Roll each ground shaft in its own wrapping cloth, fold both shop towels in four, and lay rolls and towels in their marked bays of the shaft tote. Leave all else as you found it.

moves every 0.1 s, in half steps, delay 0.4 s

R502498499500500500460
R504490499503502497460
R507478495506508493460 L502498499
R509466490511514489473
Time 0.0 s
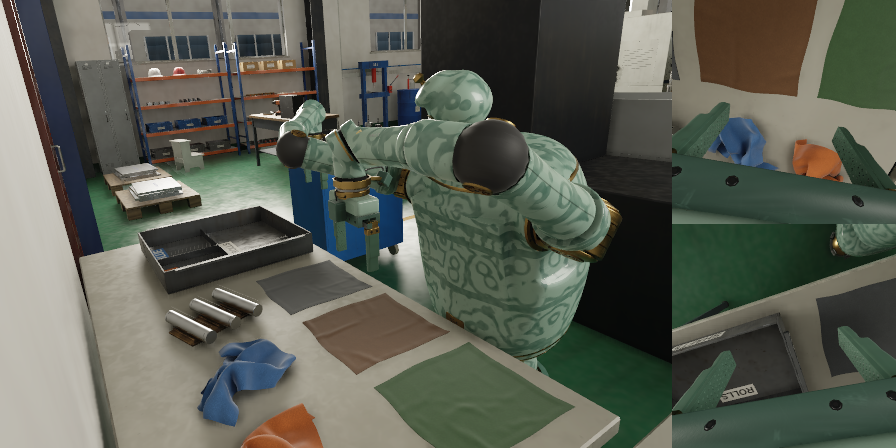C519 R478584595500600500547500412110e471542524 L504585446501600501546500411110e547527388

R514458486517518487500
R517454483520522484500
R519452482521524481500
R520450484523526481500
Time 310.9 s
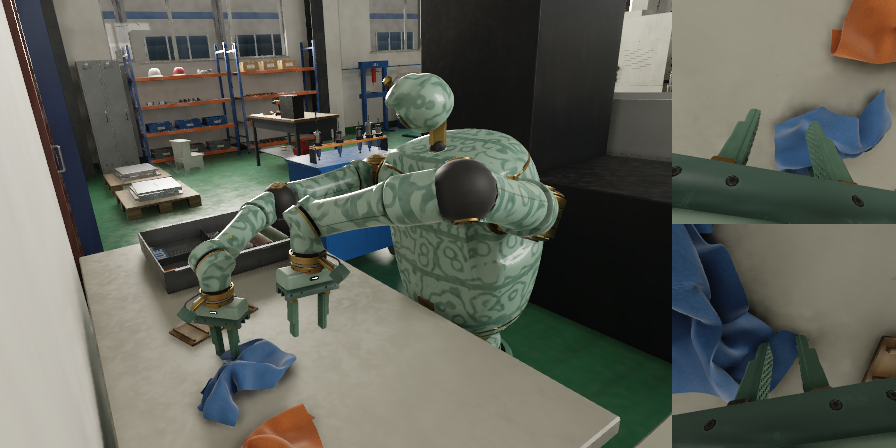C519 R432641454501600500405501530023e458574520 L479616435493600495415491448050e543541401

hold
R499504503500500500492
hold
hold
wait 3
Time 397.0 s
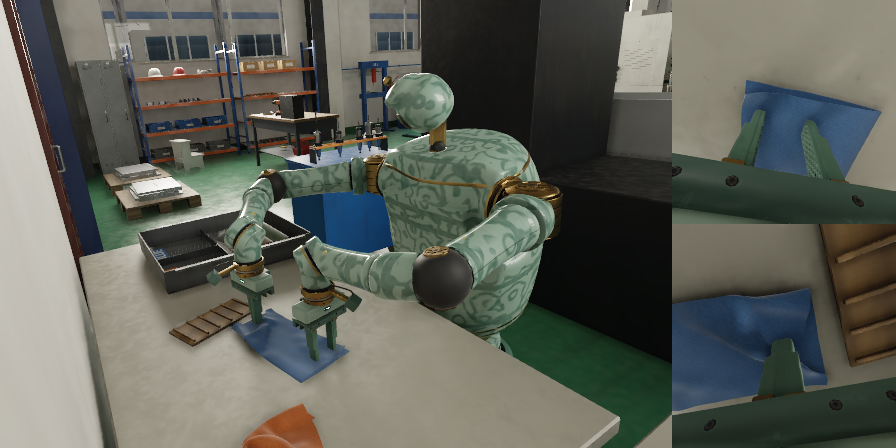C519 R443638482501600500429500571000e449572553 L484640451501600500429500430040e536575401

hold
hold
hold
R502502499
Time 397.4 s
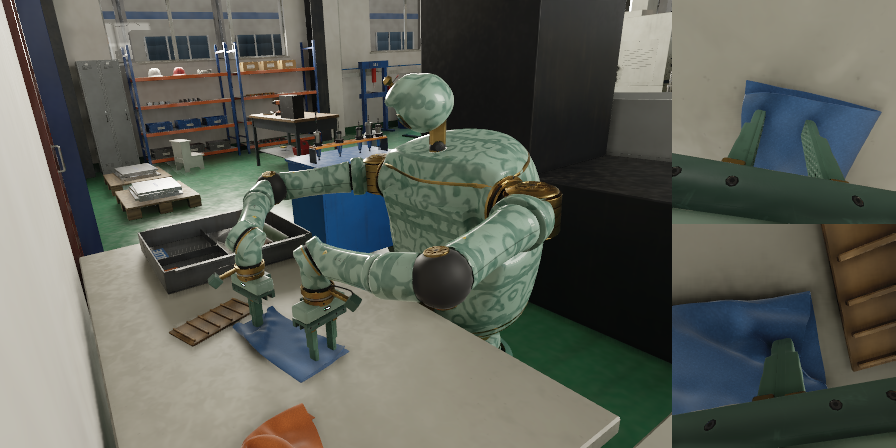C519 R443640482500600500429500571000e449573554 L484640451501600500429500430040e536575401

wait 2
R496500501
R492502501
R487502501
R487502501
R485502501
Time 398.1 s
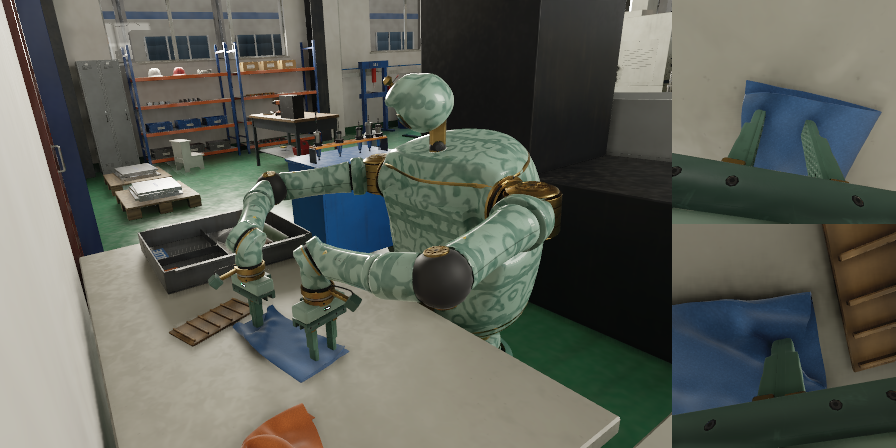C519 R444641482500600500429500571000e449573554 L484640451501600500429500430040e536575401

R485502499
R483502500
R484500502
R484500502501500502500
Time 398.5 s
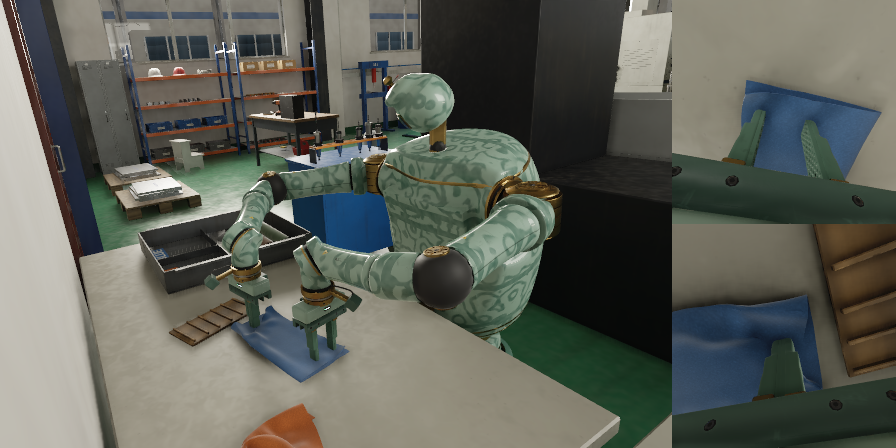C519 R441641482501600500429501571000e449573553 L484640451501600500429500430040e536575401

R485502501
R489502500
hold
hold
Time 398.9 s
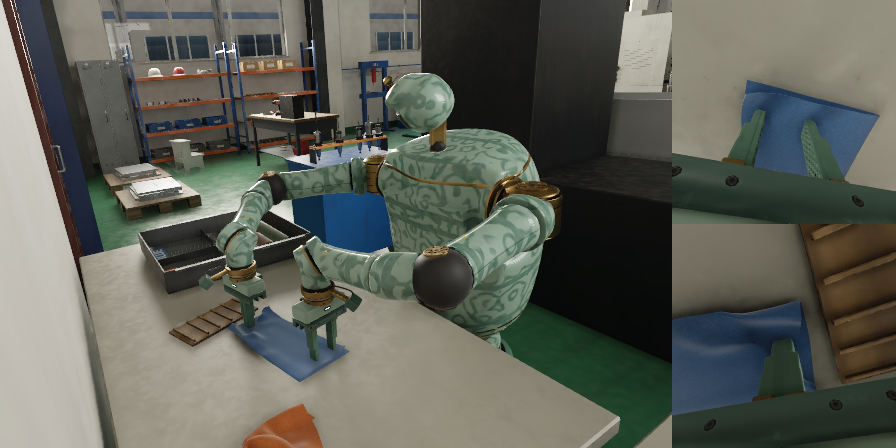C519 R438641482501600500429501571000e449573553 L484640451501600500429500430040e536575401

hold
R498490501500500500540 L502494499500500500505
R498478501500500500540 L502482499
R500466500500500500540 L501468502
R503460501 L501462502500498500500
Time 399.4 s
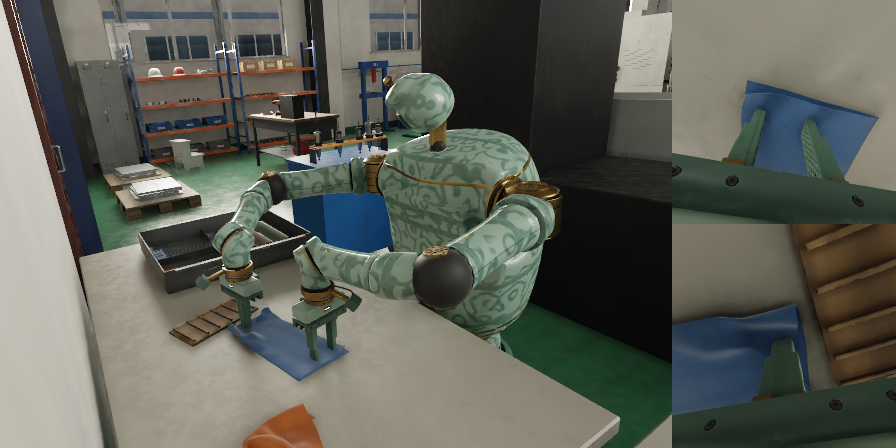C519 R436641482500600500429500571000e449573552 L484640451501600500429500430040e536575401

R502464499 L501464502498488501500
R502472495502500499500 L499472503499476503500
R506478487504498499500 L498478507499470503500
R508480482503498497500 L499480509499468503500
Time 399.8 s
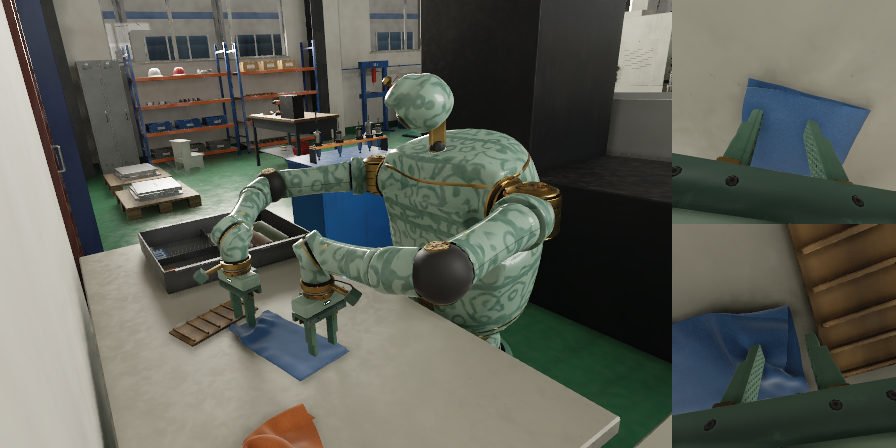C519 R436636482501600500429500571045e449571553 L484636451501600500429500430045e536572400

R510482477 L501480513499468503500
R511484472501500497500 L499482515499466503500
R511484468504498499500 L498484518499466503500
R512484465504498499500 L497486520500466504500
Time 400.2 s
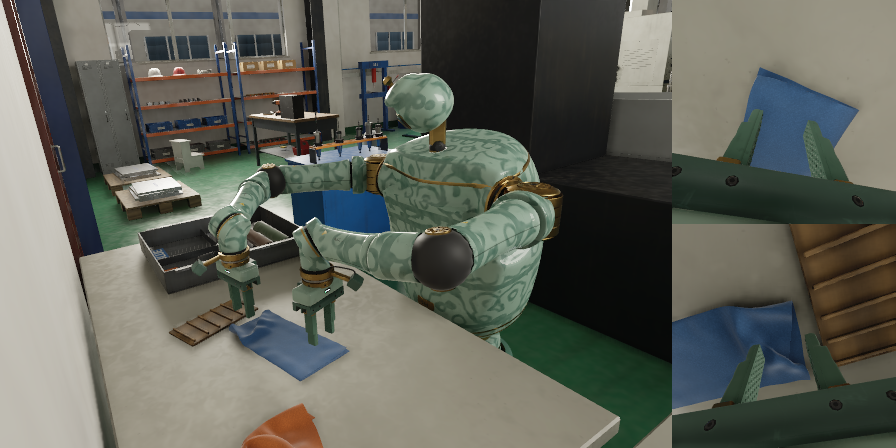C519 R437630480501600502429500570045e449567551 L484631451499600499442499419045e535567401

R513486463 L498486522500466504500
R515488462501500497500 L495488521499468503500
R515490462501500497500 L496490523499468503500
R514490465503498497500 L495490521499466503500
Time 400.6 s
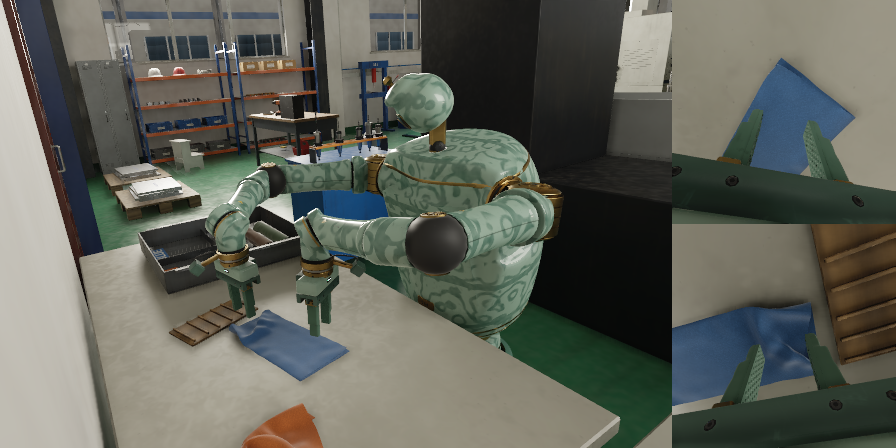C519 R439627474503600504428500570045e450566545 L483627455498600498464497407045e534561403

R515490466 L495490521499466503500
R514492469502498499500 L493492522500466504500
R514494475502500499500 L493494520500468504500
R513494478502500499500 L490494519499468503500
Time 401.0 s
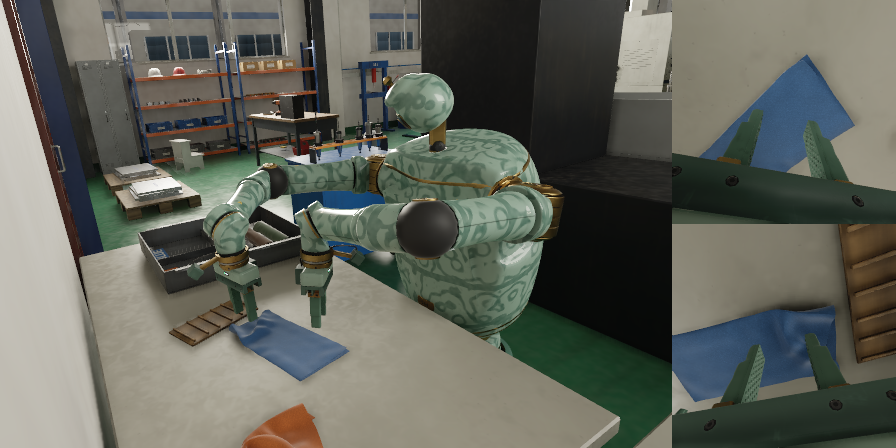C519 R442625466505600505428500569045e452564536 L482625459496600496487495401045e531557407

R512494482 L489496517499466503500
R511496485 L489496517501466504500
R515496488 L487496516503468503500
R517496489 L485494517503468503500
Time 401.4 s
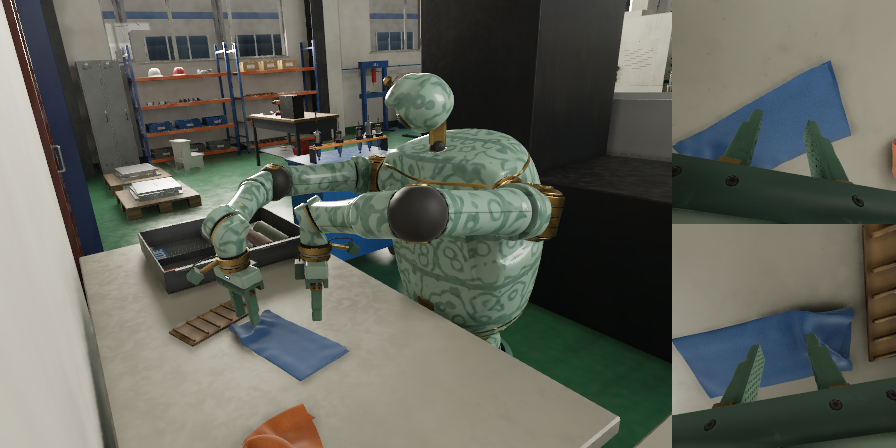C519 R444624460506600507427500569045e455563528 L481624463495600494512495401045e529552412

R518496491 L482496515501466504500
R516496492 L480496516501466504500
R519496493 L479496517503466501500
R518498495 L478496515503468501500
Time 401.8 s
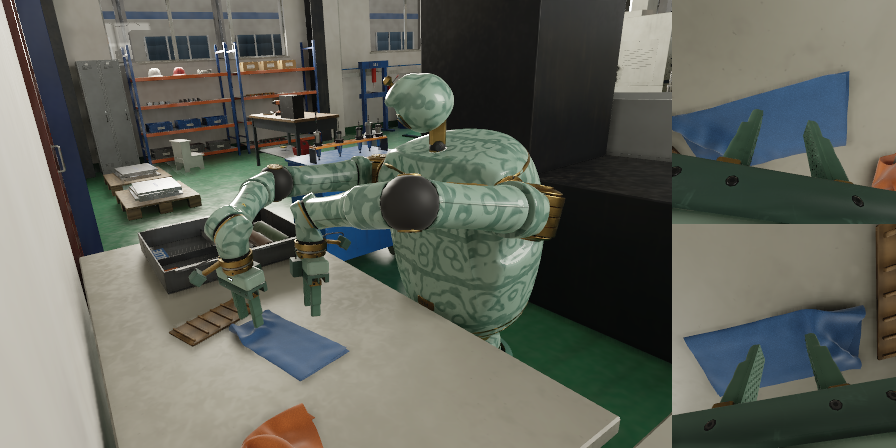C519 R447623457506600507427500569045e456563524 L478623467495600494536496407045e526549416

R516498498 L482498514501472504500
R515498499 L483498511501476504500
R513498499 L487498509501480502500
R508500499 L491500505501486502500
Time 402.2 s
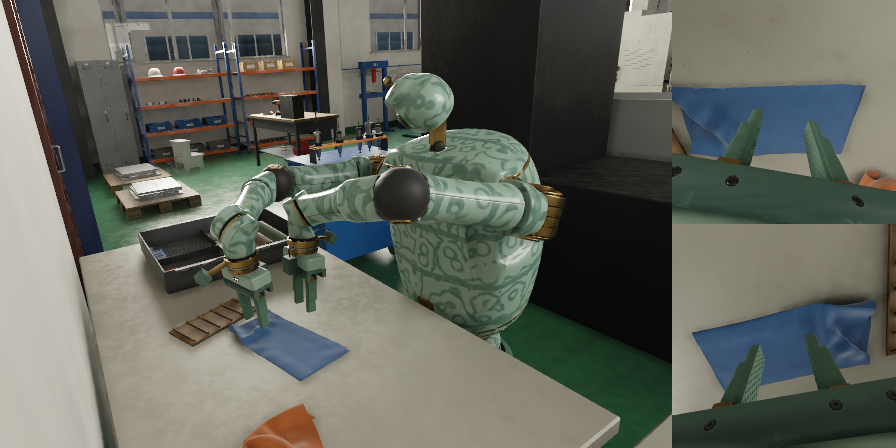C519 R450622455506600507427500569045e457563523 L474622470495600494558498418045e524547422

R504500500 L497500503
hold
L500498500500500500500
hold
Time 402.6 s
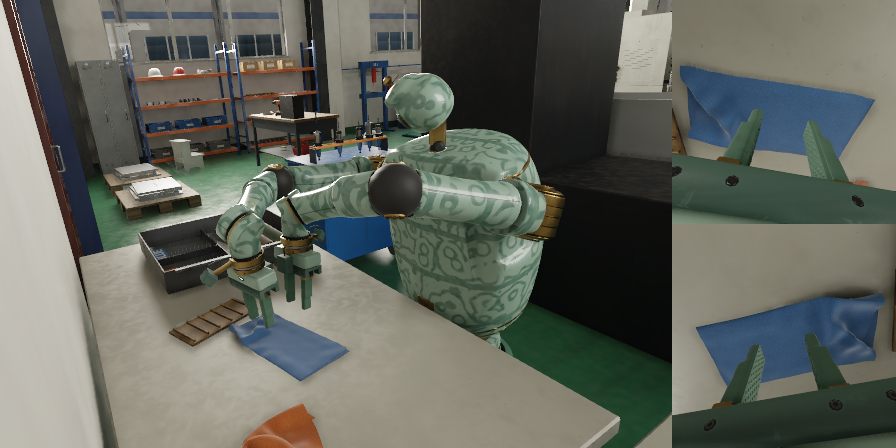C519 R453622455506600507427500569045e457563523 L470622472494600494571499429045e522547426

hold
R503506501 L501506502
R503514501 L501514502
R501524504 L501524502
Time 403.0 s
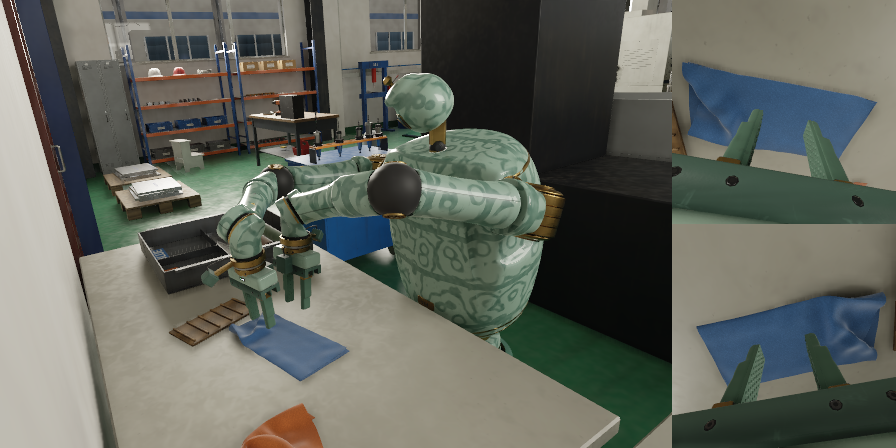C519 R453622455506600507427500569045e457563523 L470622472494600494572500430045e522546427

R500530504 L501530502
R501536504499502498500 L501534502500502500500
R501538504 L501536502
R501538504 L501538502501502502500
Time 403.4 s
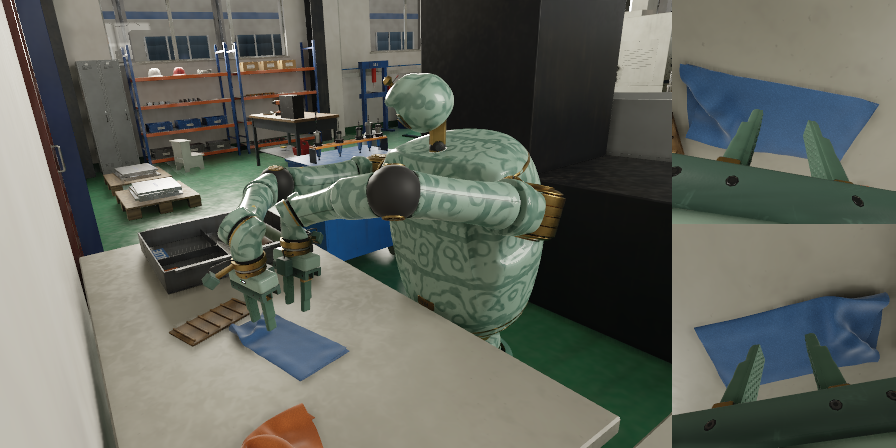C519 R453624455506600507427500569045e457564523 L470624472494600494572500430045e521547427

R502538506 L501538502
R501534504 L501532502
R501528504500502500500 L501528502
R501520502 L501520502
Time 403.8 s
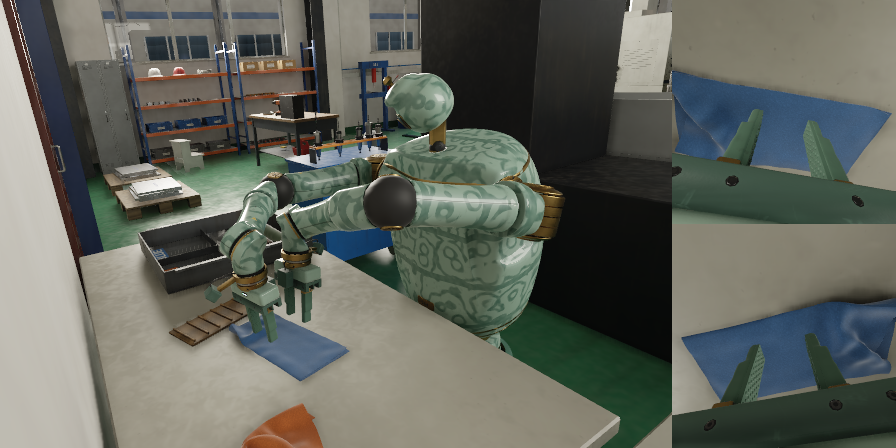C519 R453632456507599507428500569045e457568524 L470632473494600494571500430045e520552427

R501514502 L500514500
R501506502
hold
hold
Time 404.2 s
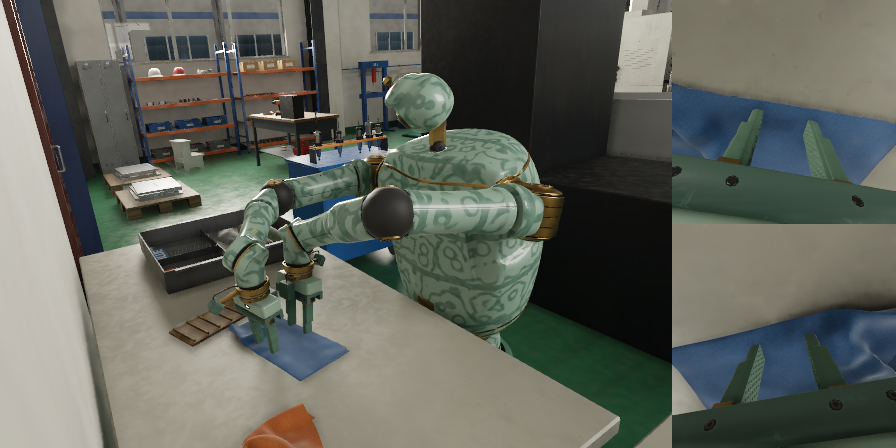C519 R454639456507599507428500570045e456572524 L470639473494600494571500429045e519557428

hold
R500502500 L503500501
R500504500 L502504499
R503506501 L500506500
R503506501 L500506500
R503508501
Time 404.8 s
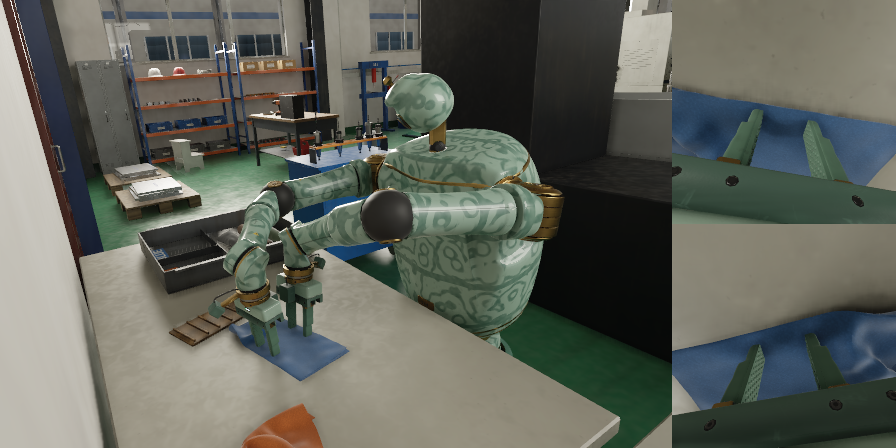C519 R453641456507599507428500570045e456574524 L470640473493600494571500429045e519558428

hold
hold
hold
R501506502500500500490 L500506500500502500490
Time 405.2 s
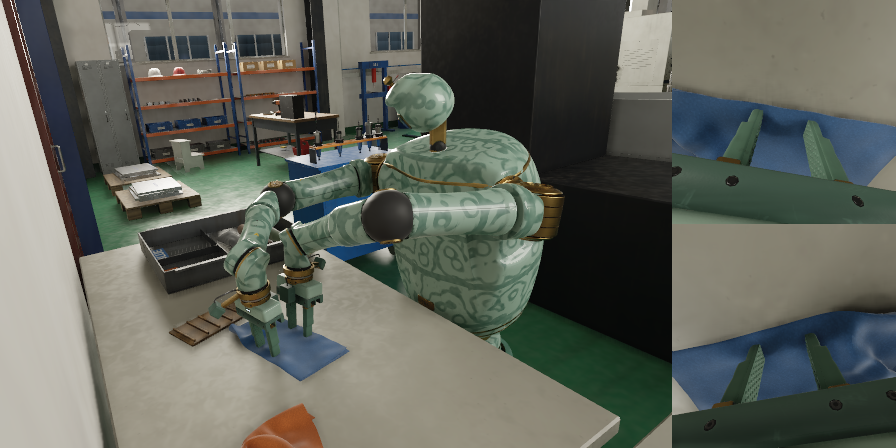C519 R454641456507600507429500570045e457574524 L470640473493600494571500429045e519558428

hold
hold
hold
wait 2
R501506502501500497490 L500506500500500500490
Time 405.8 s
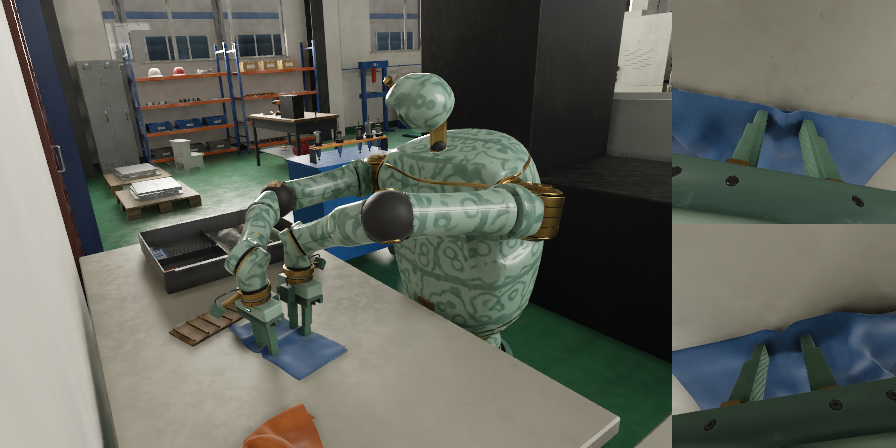C519 R454641456506600506428500570035e456574524 L470640473493600494570500429035e519558428

hold
hold
hold
hold
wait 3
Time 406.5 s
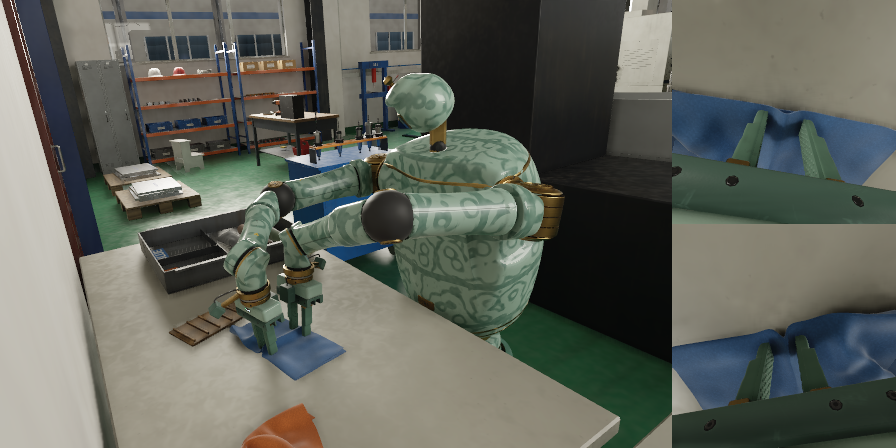C519 R454641456507600507429501570026e456574524 L470640473493600494570500429035e519558428

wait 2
R500506500500500500490 L500506500500500500490
hold
L500506500500500500497
R503506501500500500497
hold
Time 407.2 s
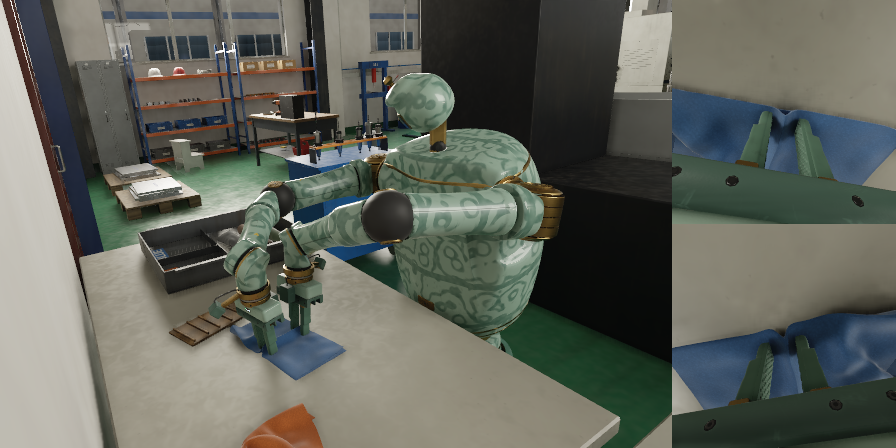C519 R454641456507600507429500570026e456574524 L470640473493600494570500429026e519558428

hold
hold
hold
R501506502502500499493 L500506500500500500493
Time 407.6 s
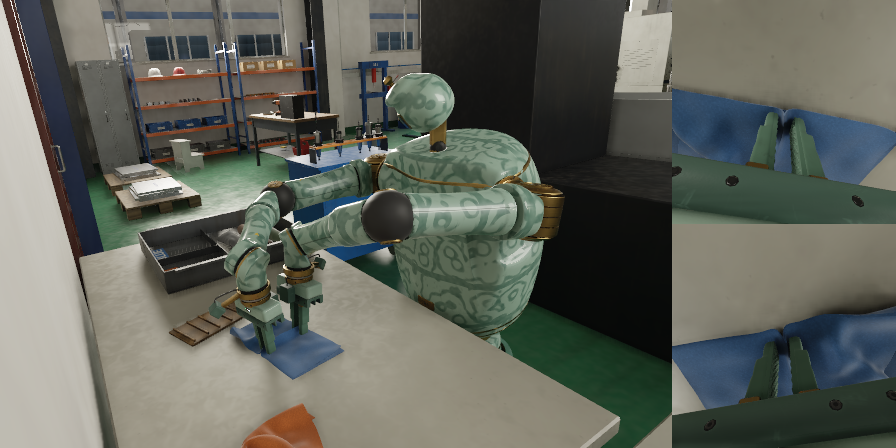C519 R454641456507600506429500570014e456574524 L470640473493600494570501429015e519558428

R501506502502500499493 L500506500500500500493
hold
L500506500500500500495
hold
hold
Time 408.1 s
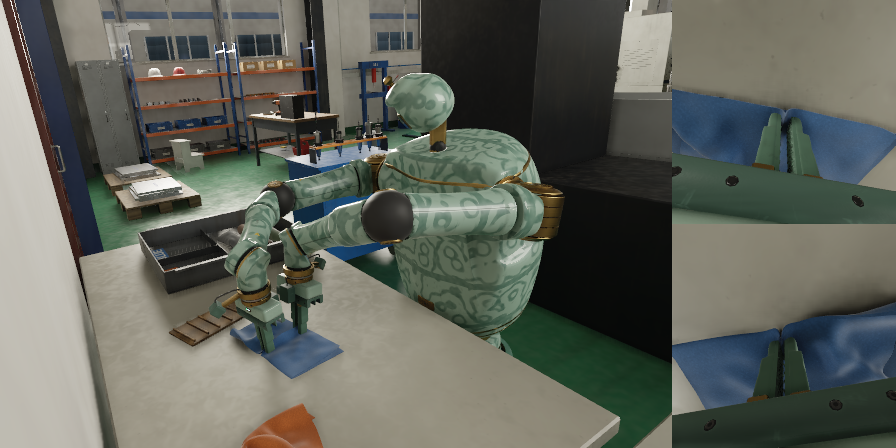C519 R454641456506600507429500570004e456574524 L470640473493600494570501429007e519558428

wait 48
R500496500 L502498499
R500488500 L502488499
R502478499499500498495 L500478500
R503474501 L500474500
R503474501500500500500 L502474499
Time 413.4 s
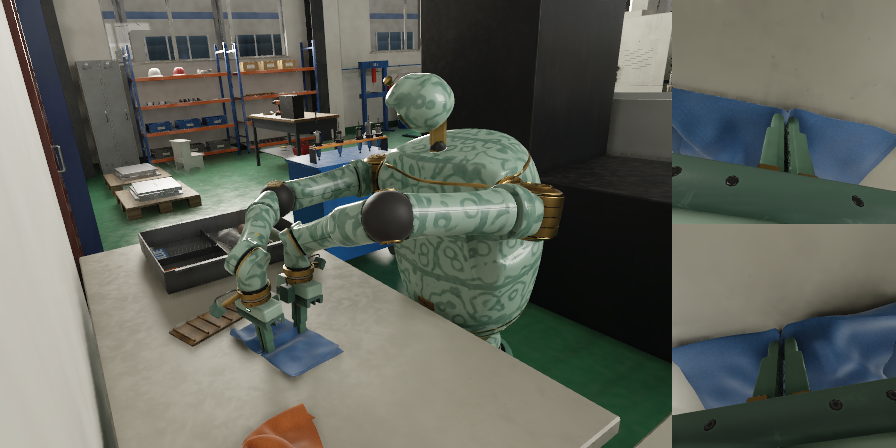C519 R454641456506600507429500570004e456574524 L470640473493600494570501429003e519558428

R500476500 L502476499
R500474500 L501476502
R503476501 L501476502
R503486501
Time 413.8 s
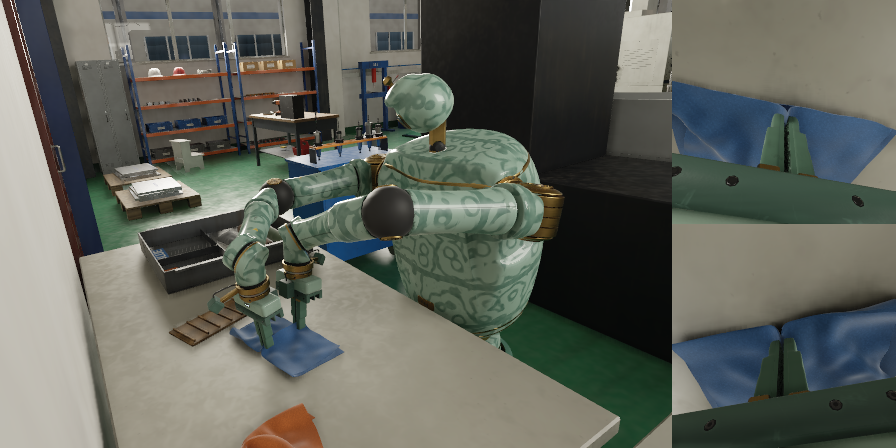C519 R454637456507600507429501570003e456572525 L469637473493600494570501429003e519556427

L500494500
hold
hold
hold
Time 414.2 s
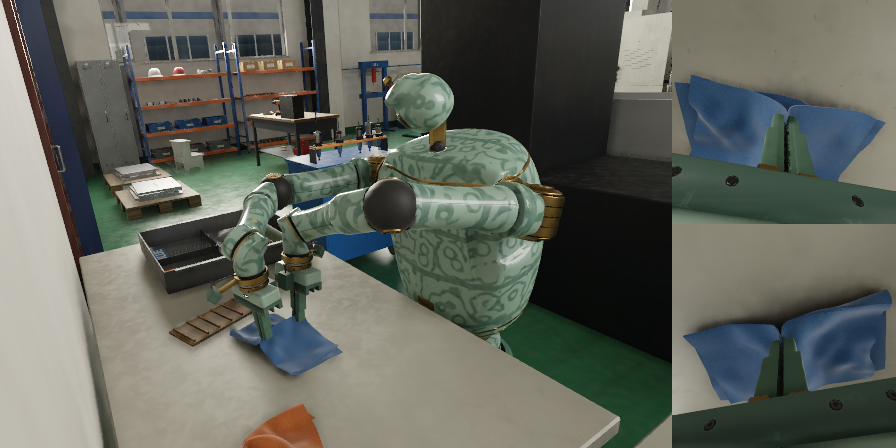C519 R454632456507600507429500570003e456569525 L470632473493600494570501429003e520553427

L502500499500500500527
hold
hold
hold
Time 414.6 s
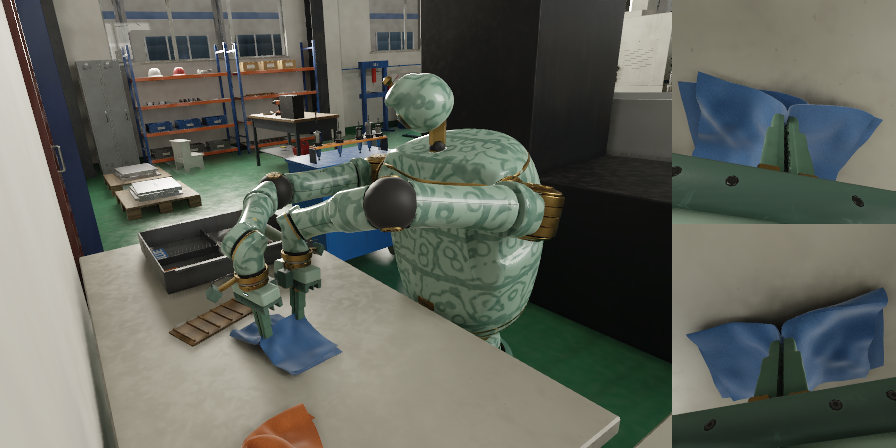C519 R454632456507600507429500570003e456568525 L469631473493600494570501429003e520552427

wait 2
R500498500502500499500 L503500503499500503500
R500498500503500497500 L507502508497500503500
R500496500504500494500 L511502511493500505500
R500496500508500493500 L514504514492500507500
R500494500508500493500 L515504516491500510500
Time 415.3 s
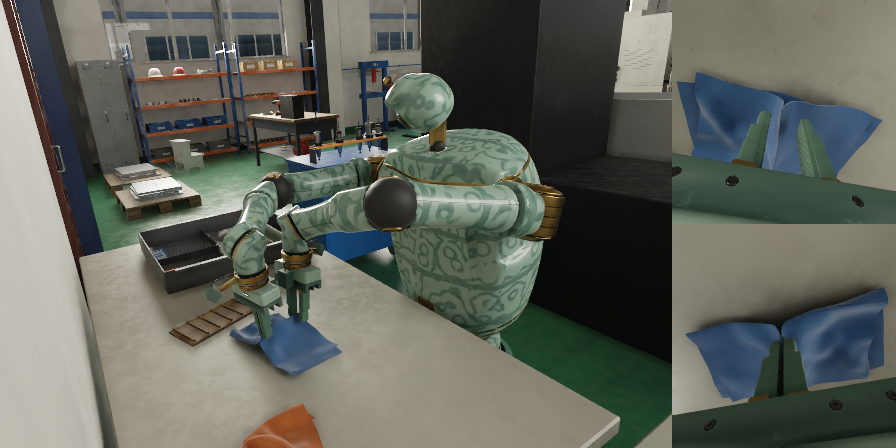C519 R454632456507600507429500570003e456568525 L470631473494600494570500429030e520552427

R500494500510500492500 L515502516491500510500
R500496500510500492500 L515502516490500508500
R500496500510500492500 L515502518490500508500
R500496500509498495500 L514502514491500510500
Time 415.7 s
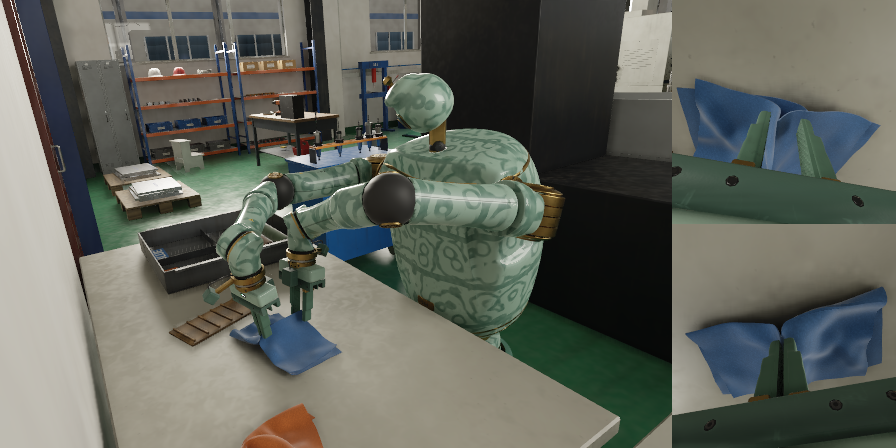C519 R453631456511599510429501570003e457568522 L471632475490599490570500429030e520551429

R501494502507500495500 L513502512492500507500
R503496501505500496500 L510502509494500507500
R500498500503500497500 L507500508
R502498499
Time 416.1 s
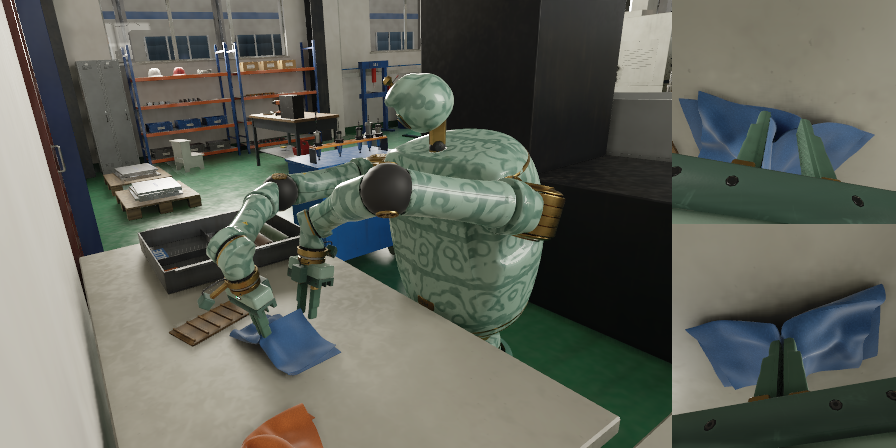C519 R453631456517597517429500570003e460567517 L474632478483597484570500429030e519547433

hold
hold
hold
L501504497498500501504
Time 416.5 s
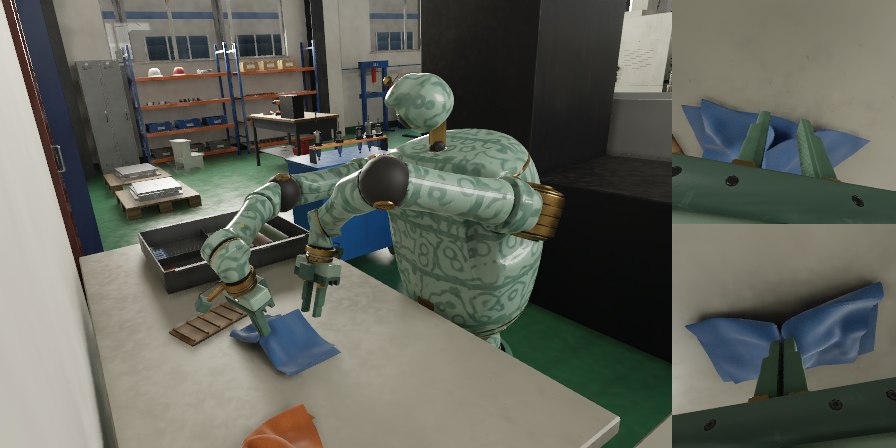C519 R453630456520596521428500570003e462567514 L476633480479595479570501429030e519545437

L502506495
L501510491500502500500
L499512487500504500500
L499514485
L497512486498504501500
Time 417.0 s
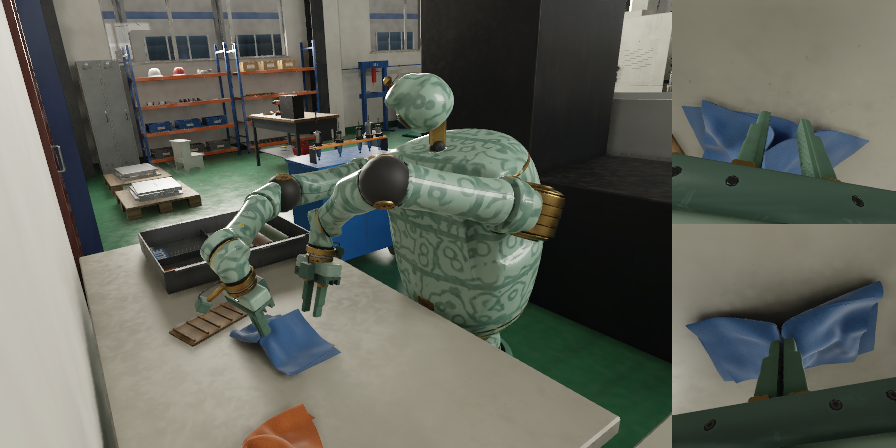C519 R453630456520596521428500570003e462567514 L476633480478595479570500429031e519545437

L492510486
L491508487
L488506485
L488506485
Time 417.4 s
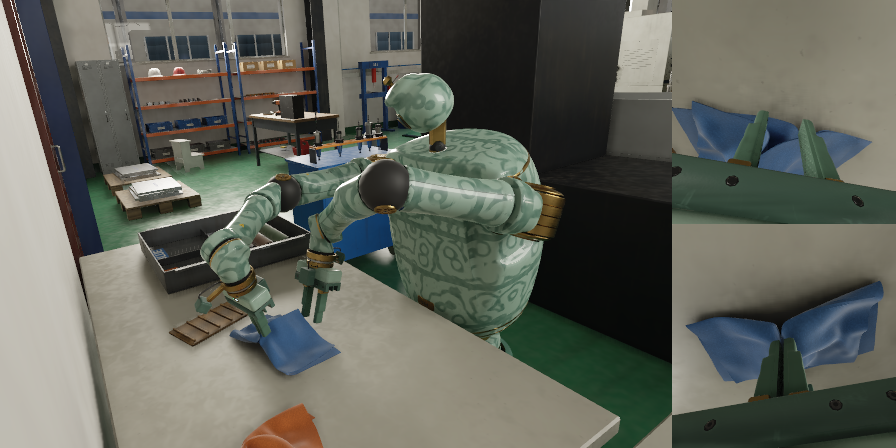C519 R453630456520596521428500570003e462567514 L476636477478595479569500428034e519547435

L489506487
L490504491
L493504494
L497504497
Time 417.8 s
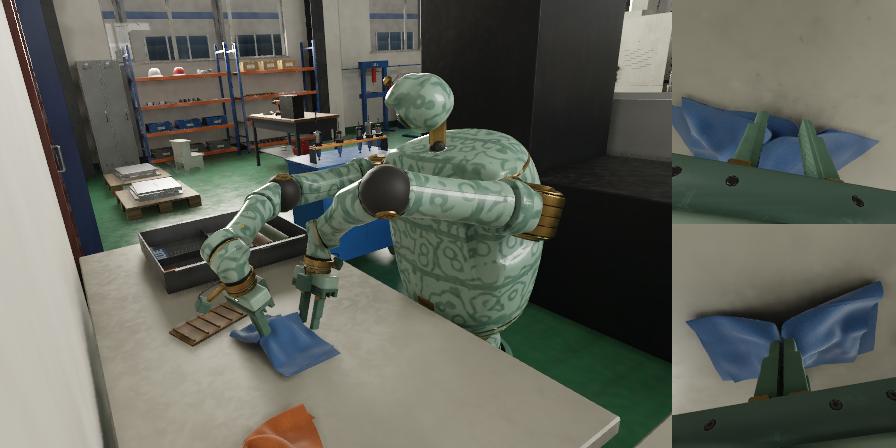C519 R453630456520596521428500570003e462567514 L474638474478595479568500427034e519549434

hold
L500500500
hold
hold
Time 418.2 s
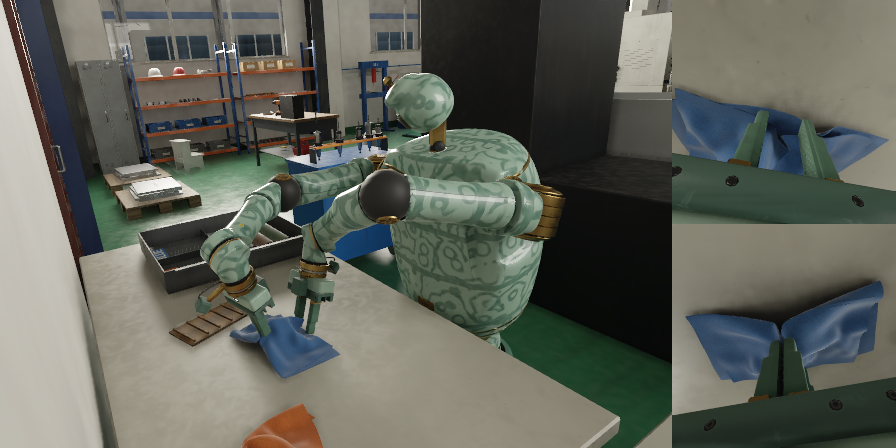C519 R453630456520596521428500570003e462567514 L472639472478595479568500427034e519550432

hold
L500502500
L500504500
L500504500
L500506500
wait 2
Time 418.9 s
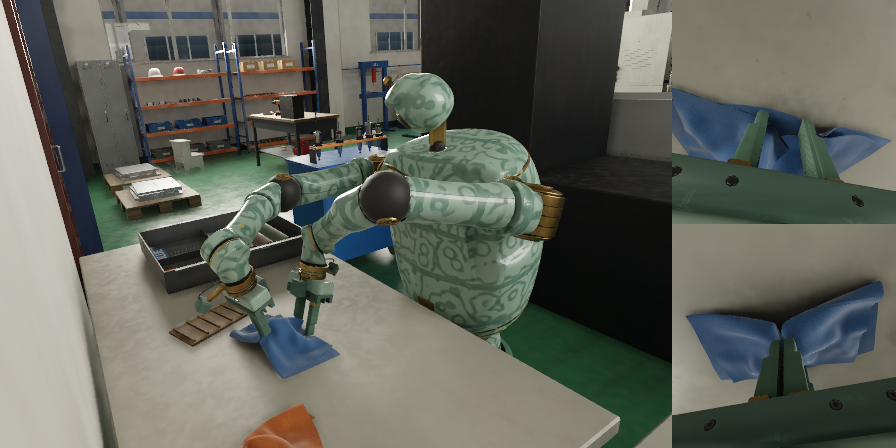C519 R453630456520596521428500570003e462567514 L471640472478595479568500427034e519551432

hold
L502504499499500498490
hold
hold
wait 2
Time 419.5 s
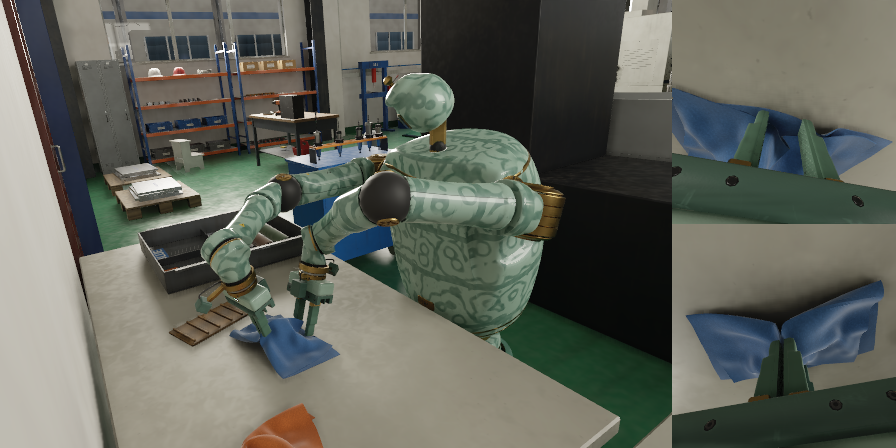C519 R453630456520596521428500570003e462567514 L471640472477595479568500427033e519551432

hold
L500504500500500500490
hold
hold
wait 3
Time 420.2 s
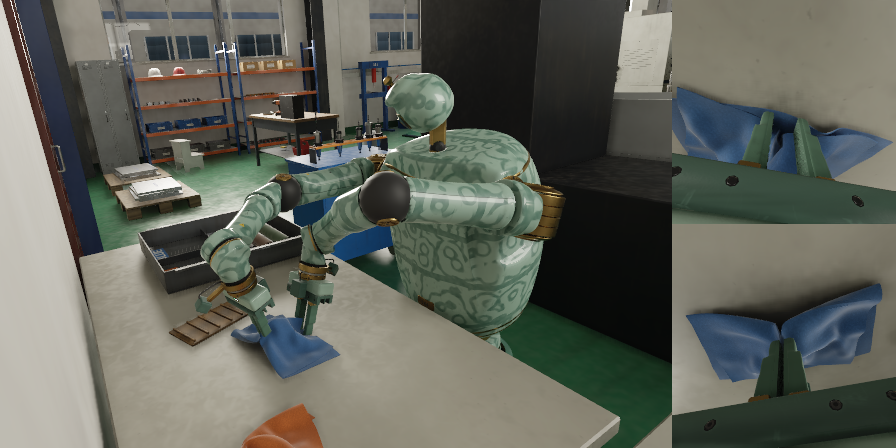C519 R453630456520596521428500570003e462567514 L471640472477595479568500427014e519551432

L502504499500500500493
L502504499500500500493
hold
hold
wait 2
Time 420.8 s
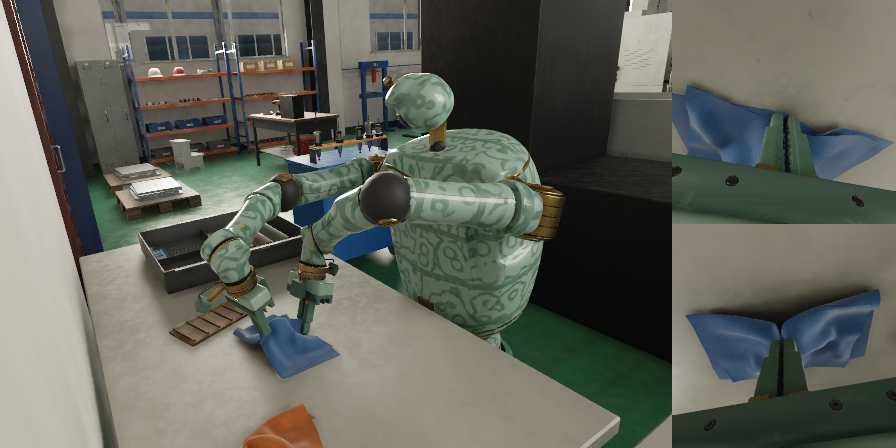C519 R453630456520596521428500570003e462567514 L471640472477595480568500427005e519551432

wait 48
L504496500499496498500
L507494502499492498500
L507494502499494498500
L504498500499498498495
hold
hold
hold
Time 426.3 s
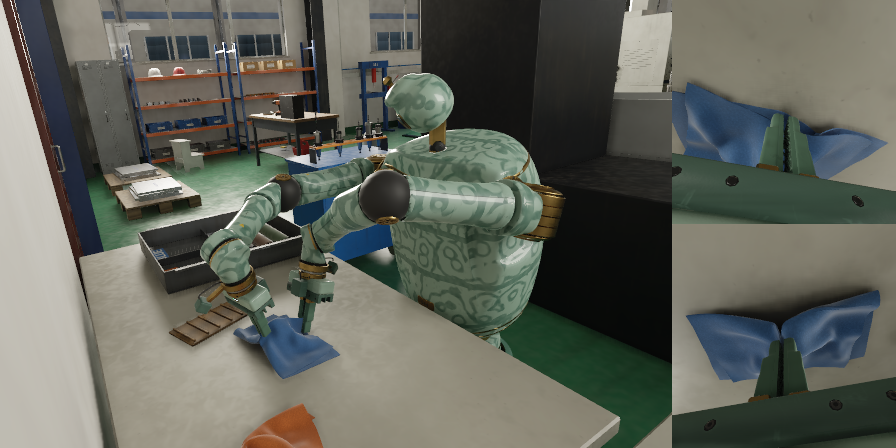C519 R453630456520596521428500570003e462567514 L472639472479595479570500429004e519551433

hold
L500500500500500500521
hold
hold
hold
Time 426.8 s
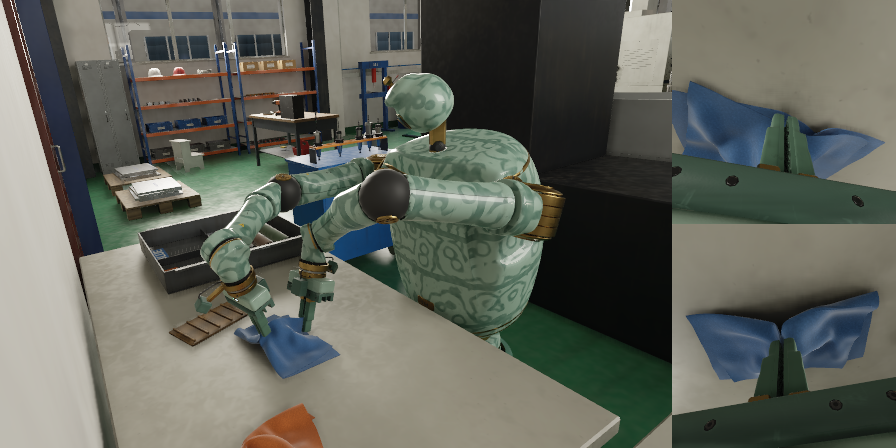C519 R453630456520596521428500570003e462567514 L472639472479595478571499429003e519550433

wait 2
L505498502500500500540
L511496506500500500540
L514492509501500502540
L517490511501500502521
L519490510
